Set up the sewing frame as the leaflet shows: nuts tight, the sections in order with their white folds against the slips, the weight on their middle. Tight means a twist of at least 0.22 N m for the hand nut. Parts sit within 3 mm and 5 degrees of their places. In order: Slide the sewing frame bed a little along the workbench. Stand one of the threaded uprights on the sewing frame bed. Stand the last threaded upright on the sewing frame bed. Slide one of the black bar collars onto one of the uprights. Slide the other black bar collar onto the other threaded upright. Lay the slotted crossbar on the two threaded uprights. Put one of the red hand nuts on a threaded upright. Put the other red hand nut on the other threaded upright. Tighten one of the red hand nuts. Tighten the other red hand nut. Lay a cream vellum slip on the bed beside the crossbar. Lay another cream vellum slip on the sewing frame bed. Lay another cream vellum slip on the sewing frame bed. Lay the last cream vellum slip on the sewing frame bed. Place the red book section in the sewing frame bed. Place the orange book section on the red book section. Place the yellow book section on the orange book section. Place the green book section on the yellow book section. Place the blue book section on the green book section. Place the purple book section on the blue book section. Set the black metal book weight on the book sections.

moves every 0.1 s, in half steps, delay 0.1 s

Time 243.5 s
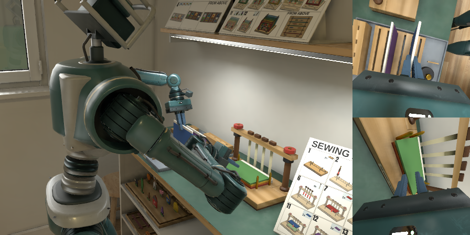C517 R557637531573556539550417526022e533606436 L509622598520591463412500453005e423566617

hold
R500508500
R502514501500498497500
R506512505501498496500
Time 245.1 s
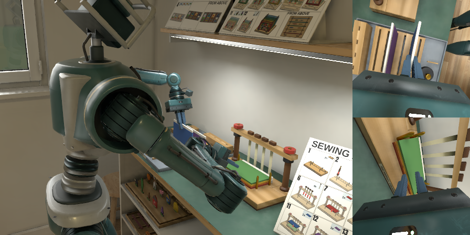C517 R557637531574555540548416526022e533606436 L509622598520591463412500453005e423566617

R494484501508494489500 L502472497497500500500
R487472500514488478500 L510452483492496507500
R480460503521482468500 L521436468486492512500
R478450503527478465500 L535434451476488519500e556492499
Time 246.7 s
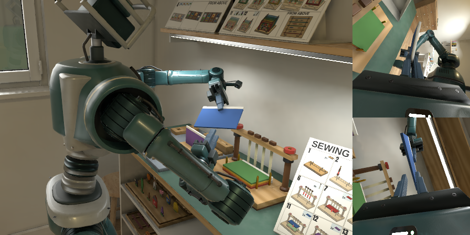C517 R536601531539449577462415463022e534603420 L544587551501543410459418461005e468568606

hold
L500500500
hold
R500498500
R502494507
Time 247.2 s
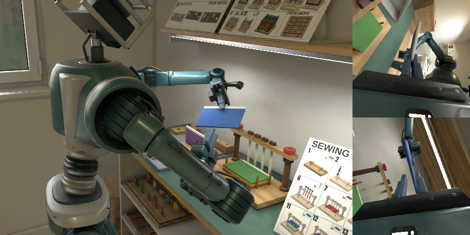C517 R535600531537447576460417462022e534603421 L545586550502541409461417461005e469569605

R506490512
R512486521
R514482525502502501500
R512482524
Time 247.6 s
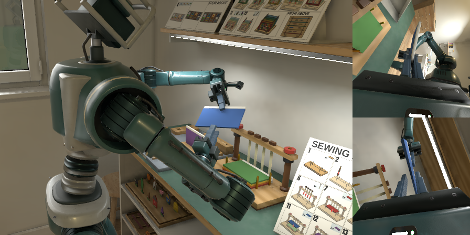C517 R537597534537447576460417461022e535603423 L545586550502541409460417461005e469569605

R508488516
R504492508
hold
hold
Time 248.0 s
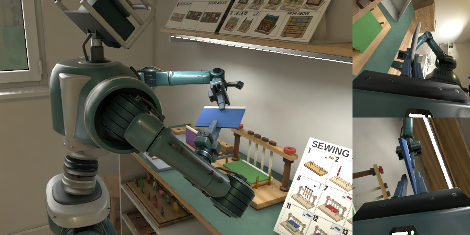C517 R538595538538447576460417461022e535602426 L545586550502541409460417461005e469569605

R500500500500500500478
hold
hold
hold
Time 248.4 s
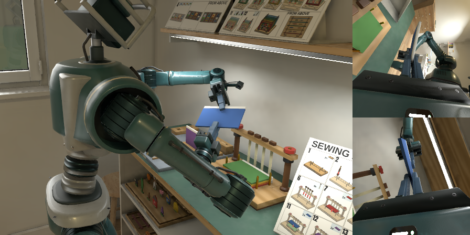C517 R538595538538447576461417461006e535602426 L545586550502541409460417462005e469569605

hold
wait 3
L500500500500500500515
L500500500500500500514
hold
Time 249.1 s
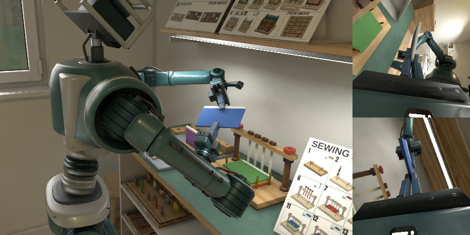C517 R538595538538447576461417461005e535602426 L545586550502541409461417462010e469569605

hold
R499502494499502502500 L500498507
R497508488499504504500 L498496519501500498500
R502510481500510510500 L492504537508504493500
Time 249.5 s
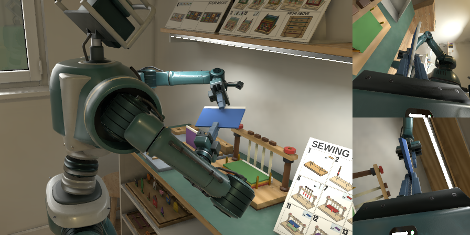C517 R538595537539448576461416462005e535602425 L545586551501541409461416462019e469569605

R510510477499520522500 L484518561516508485500
R518514476497526530500 L475534579526512479500
R526518479495530534500e480524503 L468548586531516476500e470488520
R530528483491530536500e484520511 L465556586533518472500e464490521
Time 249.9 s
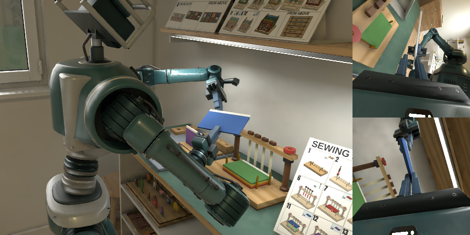C517 R540598532556456570469410468005e531607423 L541590563501551414450426455019e466568607

R533536490485528536500 L466560585534518471500e462494521
R535544494481524536500 L466564585536518472500
R537550498478520536500 L468562586537518471500
R536554502475518536500 L468560586536518472500
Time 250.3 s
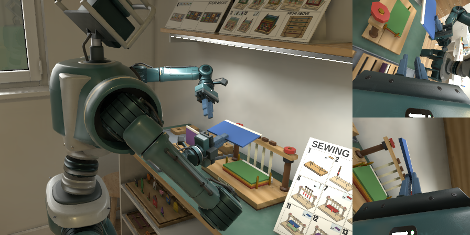C517 R548606530578482560490402483005e528611426 L534603582504571430430452447019e457566612

R535558507472514537500 L468558586536520472500
R534558508471512536500 L469556584534518471500
R531552508472508531500e512490527 L473550575532516474500
R526542509476506525500e512488524 L477542560526514479500e458496509
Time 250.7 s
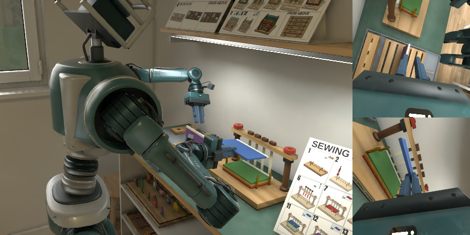C517 R555618531585516550516401504005e528612430 L526616600513586450416483449019e445568615

R518528506484504518500e507492518 L485528539518508486500
R508516503492502511500e503496510 L493514522510504493500
L497506508
hold
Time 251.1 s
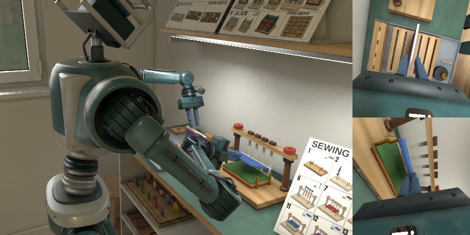C517 R559625532583535544530406516005e529610435 L523622610519591462411500454019e438567617

R500500500
hold
R503504502 L500504497
R508512506500500497500 L500512493
R513520510 L502524487498500499500
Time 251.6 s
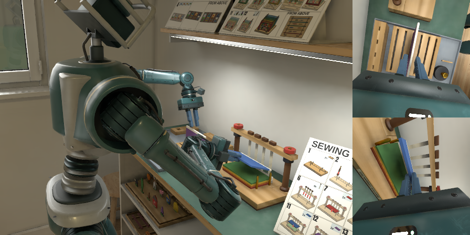C517 R560626533583534544530406516005e529610435 L523623610519591462411500454019e438567617

R514526511 L506536482
R511526508501500498500 L506538482
R509522504 L505530486
R504514501499500502517 L504518491500500500481
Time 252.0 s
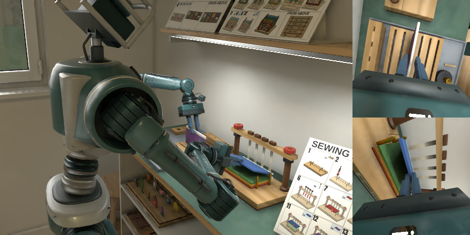C517 R563631535583533544529406516005e528611436 L524630606520590462411500454019e439570616

R501510498496502509500
R500510500492502517500
R497510498488500523500
R489510494486498525500
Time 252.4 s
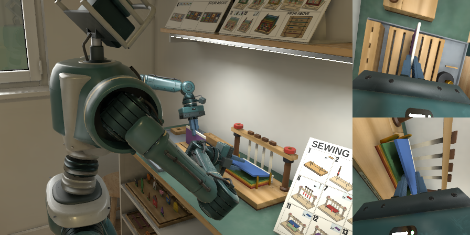C517 R563634535580542541537409520022e528611437 L524632605520590462411500454005e440571616

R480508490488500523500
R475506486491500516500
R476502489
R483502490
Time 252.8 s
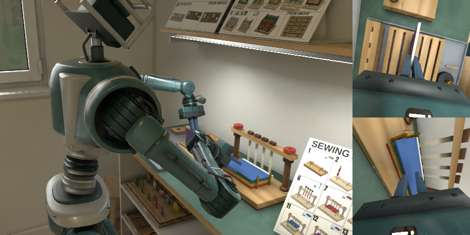C517 R559635532573556538549417527022e529610437 L524632605520590462411500454005e440571616

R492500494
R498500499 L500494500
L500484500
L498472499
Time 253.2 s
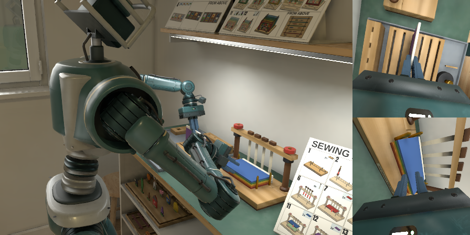C517 R557635531573556538549417527022e529611436 L524631605520590462411500454005e440571616

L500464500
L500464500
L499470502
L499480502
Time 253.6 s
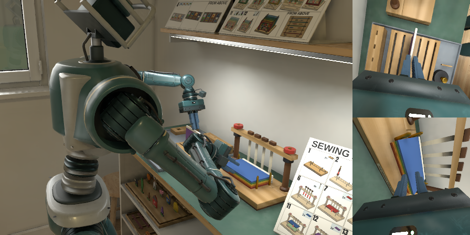C517 R557635531573556538549417527022e529611437 L524624605520590462411500454004e439569616

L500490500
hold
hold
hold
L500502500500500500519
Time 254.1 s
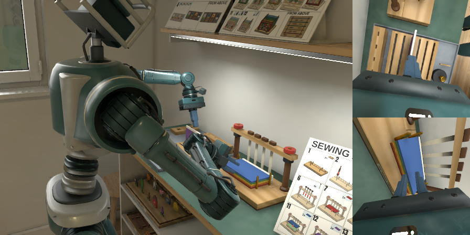C517 R557635532573556538549417527022e529611437 L524622606520590462411500454000e439568616

hold
hold
hold
hold
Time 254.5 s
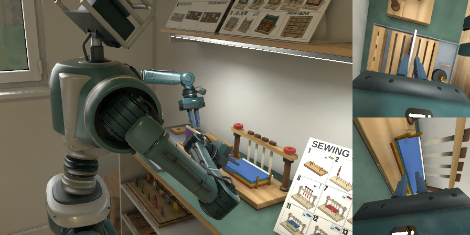C517 R557635532573556538549417527022e529611437 L524622606520590462411500454019e439568616

hold
L500504500
L499514502
L500526503500498500500
L500536503
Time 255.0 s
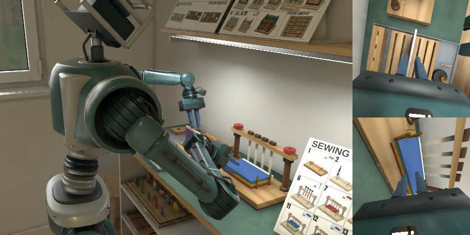C517 R557635532573556538549417527022e529611437 L524623606520590462411500454019e439568616

L499536502
L500530500
L500518500
L500508500
